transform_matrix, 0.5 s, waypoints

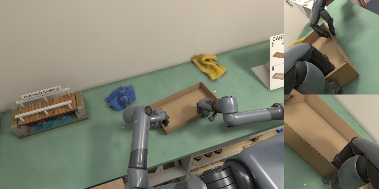R 473 -18 21, 1 1 -100, 98 20 1, 0, tips 17 39 123, 24 52 125, 6 51 123, -13 49 120. L 500 201 30, 2 -18 -98, -7 98 -18, 8, tips 17 -36 122, 25 -60 124, 6 -60 124, -14 -60 121. Camera -50 464 1027, 60 -19 -77, -38 -92 -7
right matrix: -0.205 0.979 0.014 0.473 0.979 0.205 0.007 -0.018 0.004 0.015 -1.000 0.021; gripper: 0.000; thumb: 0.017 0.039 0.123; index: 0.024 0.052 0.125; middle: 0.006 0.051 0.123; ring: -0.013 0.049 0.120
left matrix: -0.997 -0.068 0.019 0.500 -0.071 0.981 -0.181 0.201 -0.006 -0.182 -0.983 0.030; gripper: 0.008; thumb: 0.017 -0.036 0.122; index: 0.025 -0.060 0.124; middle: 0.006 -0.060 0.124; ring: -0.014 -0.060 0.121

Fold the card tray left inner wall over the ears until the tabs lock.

right matrix: -0.203 0.979 -0.002 0.473 0.979 0.203 -0.002 -0.020 -0.002 -0.002 -1.000 0.009; thumb: 0.022 0.076 0.102; index: 0.022 0.026 0.112; middle: 0.006 0.044 0.119; ring: -0.013 0.045 0.119
left matrix: -0.997 -0.075 0.016 0.501 -0.077 0.971 -0.228 0.202 0.001 -0.228 -0.974 0.030; gripper: 0.000; thumb: 0.021 -0.066 0.108; index: 0.023 -0.039 0.115; middle: 0.006 -0.048 0.119; ring: -0.013 -0.052 0.118
